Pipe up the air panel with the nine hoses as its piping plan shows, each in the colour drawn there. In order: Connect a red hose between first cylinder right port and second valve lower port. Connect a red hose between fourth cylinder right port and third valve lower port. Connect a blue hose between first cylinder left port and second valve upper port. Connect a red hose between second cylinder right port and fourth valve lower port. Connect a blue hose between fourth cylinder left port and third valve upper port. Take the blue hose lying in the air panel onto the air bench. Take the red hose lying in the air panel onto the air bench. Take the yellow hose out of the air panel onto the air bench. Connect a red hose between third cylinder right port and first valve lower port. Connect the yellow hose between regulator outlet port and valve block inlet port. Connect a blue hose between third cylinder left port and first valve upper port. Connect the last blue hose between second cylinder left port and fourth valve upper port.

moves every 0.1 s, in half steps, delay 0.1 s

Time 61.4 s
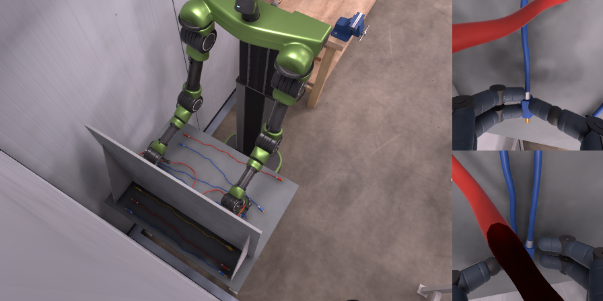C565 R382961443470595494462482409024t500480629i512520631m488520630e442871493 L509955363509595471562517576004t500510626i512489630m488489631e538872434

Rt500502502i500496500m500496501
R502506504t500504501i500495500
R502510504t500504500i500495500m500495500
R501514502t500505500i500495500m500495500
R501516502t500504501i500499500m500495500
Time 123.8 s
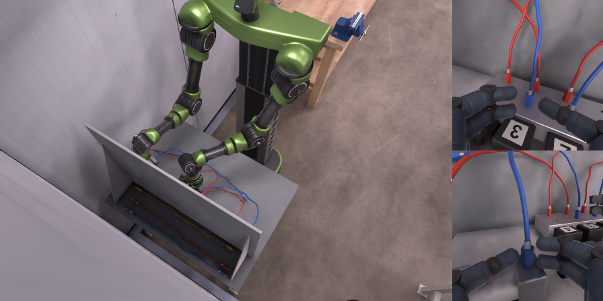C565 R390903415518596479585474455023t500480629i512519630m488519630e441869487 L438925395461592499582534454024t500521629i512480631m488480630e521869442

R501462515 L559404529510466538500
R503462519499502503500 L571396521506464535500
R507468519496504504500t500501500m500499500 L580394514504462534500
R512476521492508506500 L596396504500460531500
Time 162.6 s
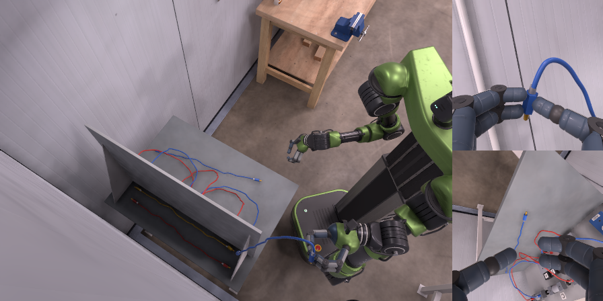C565 R567908432447581474508474404024t500479630i512520630m488520631e681864451 L550732282417480448444527578007t500514630i512490629m488489630e589822288

B479446540
Li500517485 B481453536
B484462530
B488472521
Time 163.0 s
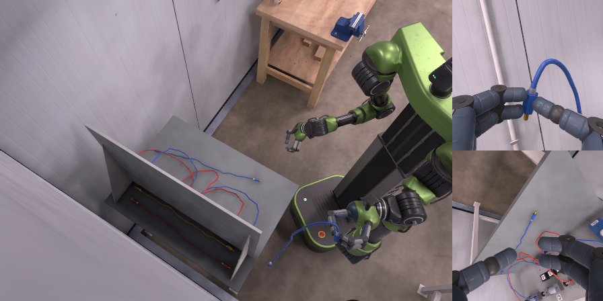C565 R565909444451581468519474405024t500479630i512520630m488520631e676864478 L566733293424480438435528571007t500514630i512491629m488489630e606823304

Lt500487493m500507497 B493484512
B498493505
B501492503
B502482505
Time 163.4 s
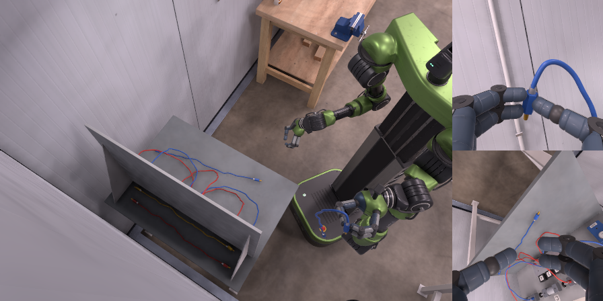C565 R565909449452581466524474406024t500479630i512520630m488520631e673864488 L572732298427480435432528568007t500514629i512490629m488488630e612823310

B504470509
B505460513
B506452515
B507445517
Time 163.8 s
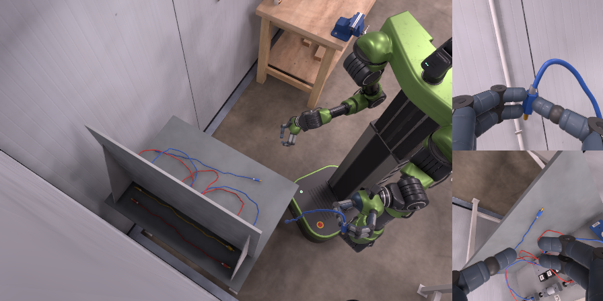C565 R558908453453581465526475407024t500479630i512520630m488520631e666864496 L570734301428481433431527567007t500514629i512490629m488488630e608823319

B508440519
B509438521
B509437521
B509438520
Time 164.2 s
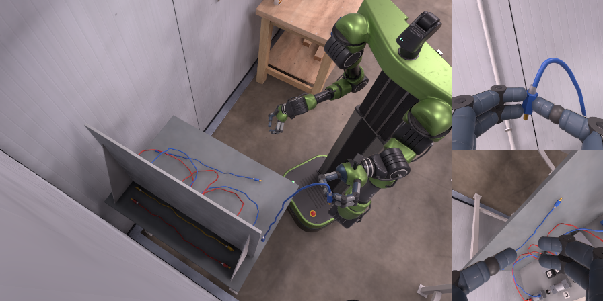C565 R543909471455581462531474408024t500479630i512520630m488520631e649864518 L563733321432480429427528562007t500514629i512490629m488488630e601823336

B508440520
Lt500487493i500517486 B508444518
B507450516
B505458513
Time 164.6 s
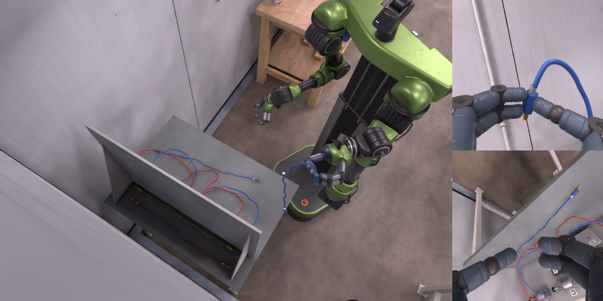C565 R527909485458581460536474410024t500479630i512520630m488520631e630864539 L555733336436480425423528558007t500513629i512490629m488488630e593823354

B504467511
B503477508
B502488504
hold
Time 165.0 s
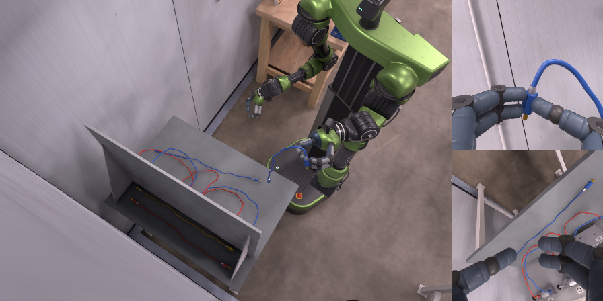C565 R517909494459581458539474412024t500479630i512520630m488520631e618864550 L550733347439480423421528555006t500513628i512490630m488488631e588823364

hold
hold
hold
hold
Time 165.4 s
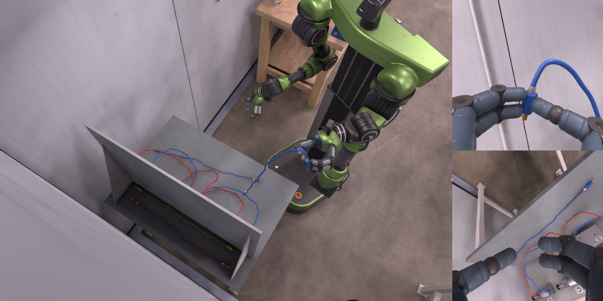C565 R517908493459581458540475412024t500479630i512520630m488520631e617864551 L551733345439480423421527555006t500512628i512490630m488488631e587823365

hold
hold
hold
hold
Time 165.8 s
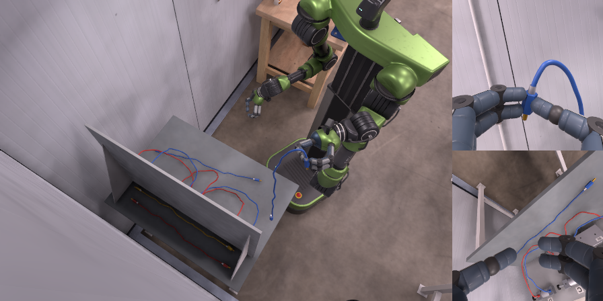C565 R517909493459581458539474412024t500479630i512520630m488520631e617864551 L550733346439480423421528555006t500512628i512490630m488488631e587823365

Lm500508495
hold
hold
hold
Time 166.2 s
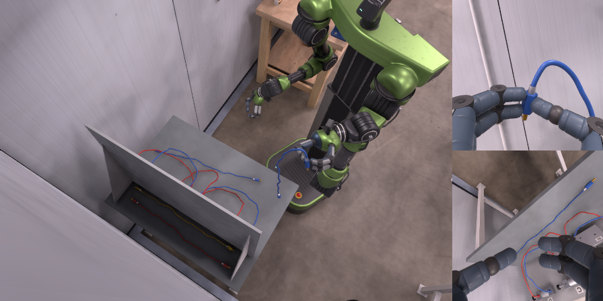C565 R517909493459581458540474412024t500479630i512520630m488520631e617864551 L550733346439480423421527555006t500512628i512490630m488488631e587823365

hold
hold
Lt500489495
Lt500488494m500509494
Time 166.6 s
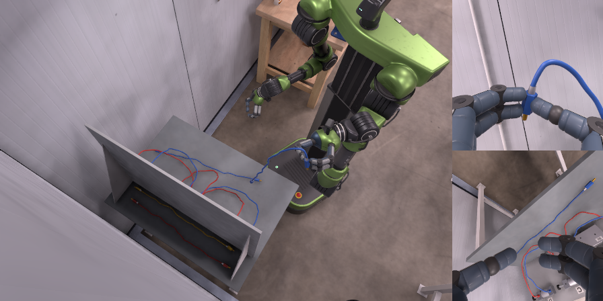C565 R517909493459581458539474412024t500479630i512520630m488520631e617864551 L550733346439480423421527555006t500512628i512490630m488488631e587823365

hold
Li500518485m500510494
Lt500489495i500517486m500509495
hold
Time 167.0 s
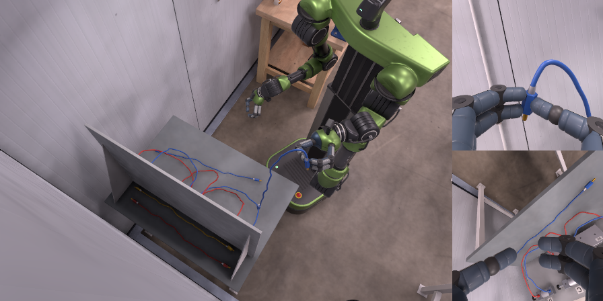C565 R517909493459581458539474412024t500479630i512520630m488520631e617864551 L550733346439480423421527555006t500512628i512490630m488488631e587823365

Li500517485m500509494
hold
Lt500488494i500518485m500510494
hold
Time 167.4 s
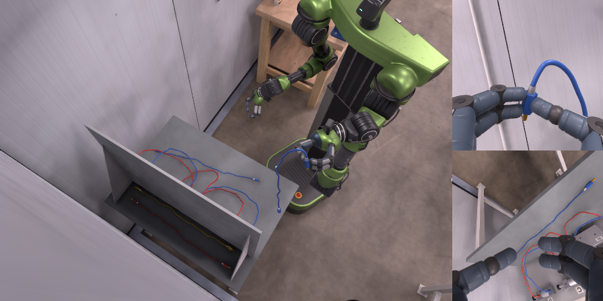C565 R517909493459581458539474412024t500479630i512520630m488520631e617864551 L550733346439480423421527555006t500512628i512490630m488488631e587823365

hold
hold
Lt500489495
hold
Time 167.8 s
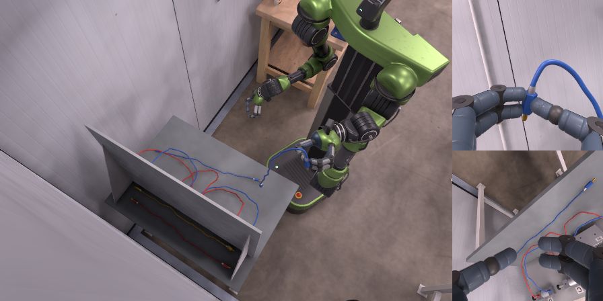C565 R517909493459581458539474412024t500479630i512520630m488520631e617864551 L550733346439480423421527555006t500512628i512490630m488488631e587823365

hold
hold
hold
hold
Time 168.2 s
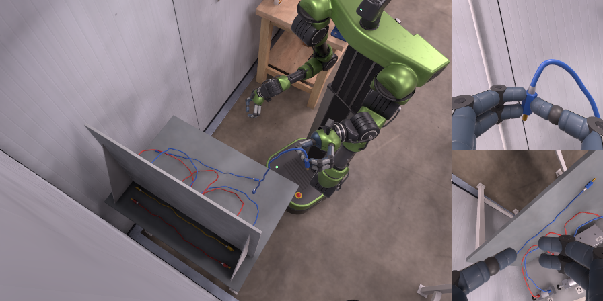C565 R517909493459581458539474412024t500479630i512520630m488520631e617864551 L550733346439480423421527555006t500512628i512490630m488488631e587823365

L493500512500502500500
L482504522501504498500
L469508534501506496500t500490496i500517486m500509494
L459510544502506494500
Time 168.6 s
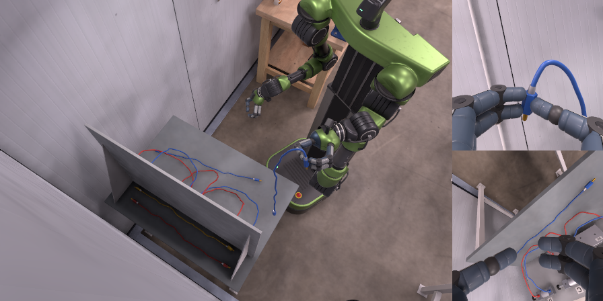C565 R517909493459581458539474412024t500479630i512520630m488520631e617864551 L549734347438481424422528556006t500512628i512490630m488488631e585823367

L454512550502506494500
L452514556503508493500
L454516560503508493500t500489495i500518485m500510494
L453518565503510493500
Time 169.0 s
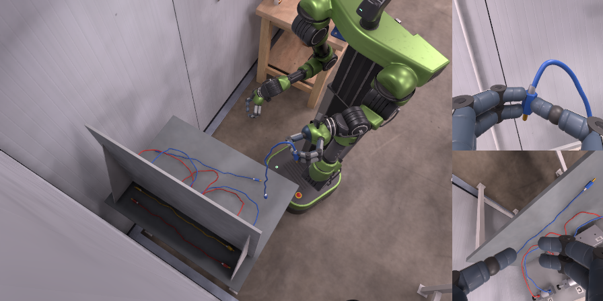C565 R517909493459581458539474412024t500479630i512520630m488520631e617864551 L542735354435484426425529559006t500512628i512490630m488488631e579823373

L446520572503510493500
L436524582505512491500t500490496i500517486m500509494
L426528594506514489500
L418532604506516487500
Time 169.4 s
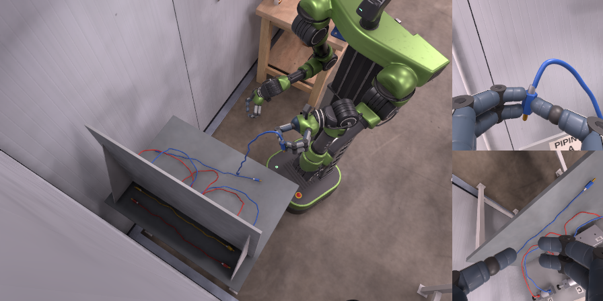C565 R517909493459581458539474412024t500479630i512520630m488520631e617864551 L533739364431488429430531564006t500512628i512490630m488488631e571824384

L416534610506516487500t500490495
L418536614506516487500
L421538614506516487500
L422540615506518487500
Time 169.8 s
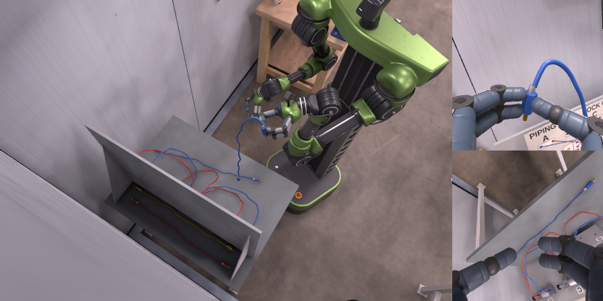C565 R517909493459581458539474412024t500479630i512520630m488520631e617864551 L519745381424496435438534570006t500512628i512490630m488488631e563826401

L425540614506518487500t500489495i500518485m500510494
L425542614506518487500t500490495i500517485m500509494
L427542613506516487500
L427546613506516487500
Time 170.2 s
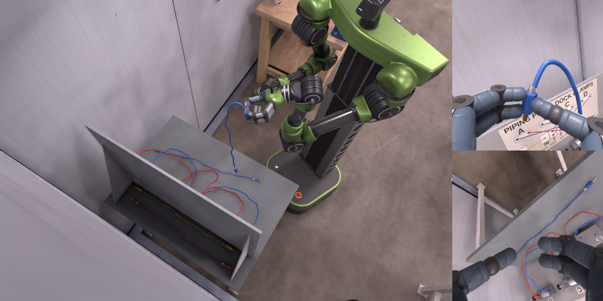C565 R517909493459581458539474412024t500479630i512520630m488520631e617864551 L506751399418503442447536577006t500512628i512490630m488488631e559829418

L425546612506518487500
L425548612506518487500
L425548609506518487500
L425552609506518487500
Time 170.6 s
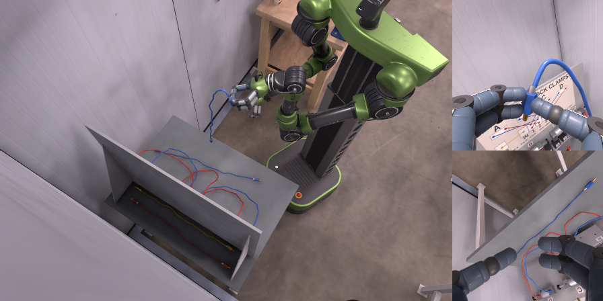C565 R517909493459581458539474412024t500479630i512520630m488520631e617864551 L493759417414512450457537582006t500512628i512490630m488488630e560831431

L423554608507518488500
L423556605507518488500
L423556602506518487500
L422558599507520485500t500488494i500518484m500511493
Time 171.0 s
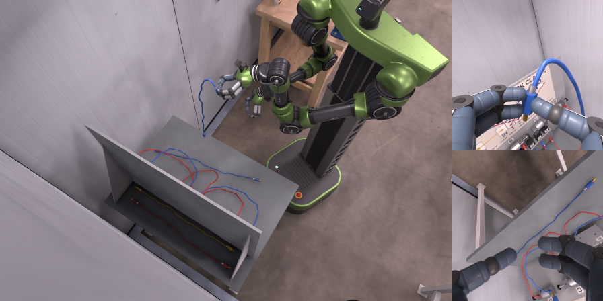C565 R517909493459581458539474412024t500479630i512520630m488520631e617864551 L480768435411520459468537587006t500512628i512490630m488488630e561832440

L419560597507520485500
L419564594507520485500
L417566590507520485500t500486492i500520483m500513492
L417570587507522485500t500484490i500521481m500514490
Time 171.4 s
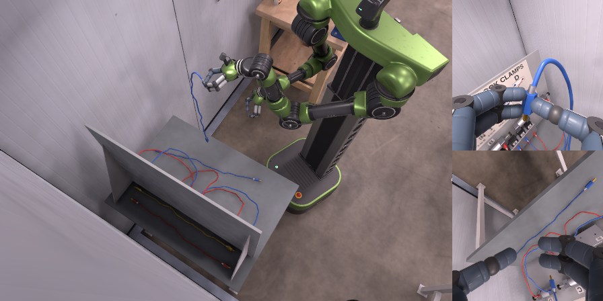C565 R517909494459581458539474412024t500479630i512520630m488520631e617864551 L466778450410529468480536591006t500512628i512490630m488488630e561831445

L417572580508522483500
L418576575508524483500t500484491
L423580566509524482500
L428578560508524483500
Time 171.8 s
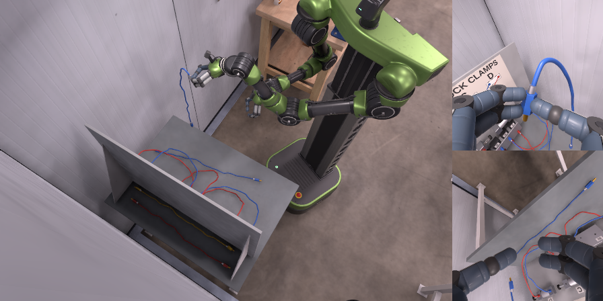C565 R517909494459581458539474412024t500479630i512520630m488520631e617864551 L452790464410538480494534594005t500512627i512490630m488488630e559828448

L437574549508522483500
L445566543509520486500
L451558535507516488500
L456550532506514489500
